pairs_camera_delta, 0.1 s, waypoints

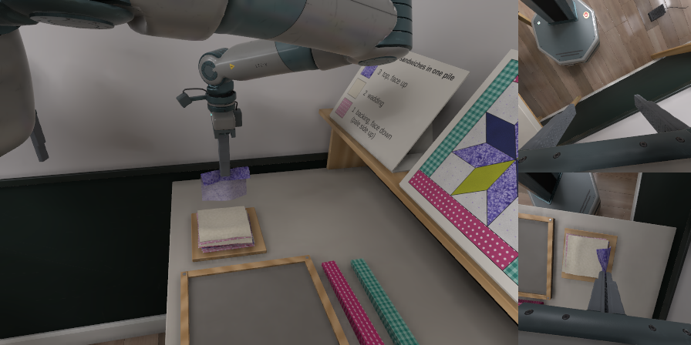R -87 -6 872, 0 86 51, -18 -50 85, 2. L -608 -48 863, -1 86 51, -99 -9 13, 128. Base. Camera 598, 1 -86 -51

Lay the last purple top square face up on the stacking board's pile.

R: position x=-15 y=+0 z=+1 rotation rx=+0.0 ry=-0.1 rz=+0.3 grip=-2 | L: position x=+0 y=+1 z=+0 | base forward=+0 left=+0 turn_left=+0.0
